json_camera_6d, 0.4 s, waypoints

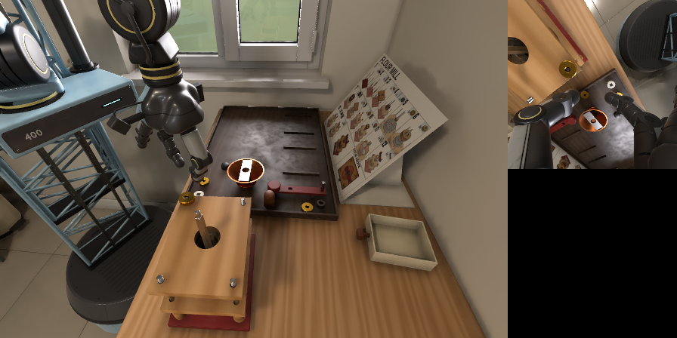R -137 -8 499, 3 75 66, -72 -44 53, 40, tips 0 -33 176, 30 125 157, 0 31 178, -30 125 157. Camera 1364, -3 -75 -66
{"arm": {"position": [-0.137, -0.008, 0.499], "rotation": [-0.690, 0.489, -0.533, -0.723, -0.440, 0.532], "gripper": 0.040, "thumb": [0.000, -0.033, 0.176], "index": [0.030, 0.125, 0.157], "middle": [0.000, 0.031, 0.178], "ring": [-0.030, 0.125, 0.157]}}

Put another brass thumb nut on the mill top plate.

{"arm": {"position": [-0.140, -0.040, 0.547], "rotation": [-0.941, 0.245, -0.235, -0.338, -0.616, 0.712], "gripper": 0.041, "thumb": [0.000, -0.034, 0.176], "index": [0.030, 0.124, 0.157], "middle": [0.000, 0.031, 0.178], "ring": [-0.030, 0.124, 0.157]}}
